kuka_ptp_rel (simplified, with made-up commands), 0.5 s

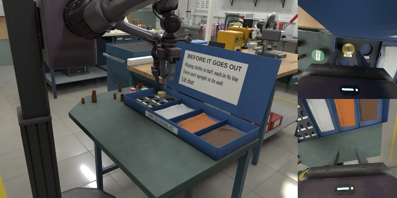R joints 127 49 -121 126 -75 18 163, 391 -194 282, -1 0 -100, 0 -100 0, 53. L joints 81 26 -104 62 -63 -6 134, 621 198 86, 17 2 -99, 14 -99 0, 56. Torso joints 789. Base. Camera -146 -984 562, 46 80 -37, 87 -49 3

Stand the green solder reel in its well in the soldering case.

R: PTP_REL {A1 -0.05, A2 0.02, A3 -0.07, A4 -0.12, A5 0.03, A6 -0.02, A7 -0.14}
L: PTP_REL {A1 2.74, A2 15.40, A3 -1.80, A4 14.22, A5 1.01, A6 -0.82, A7 -1.80}
L: GRIP(70.4)
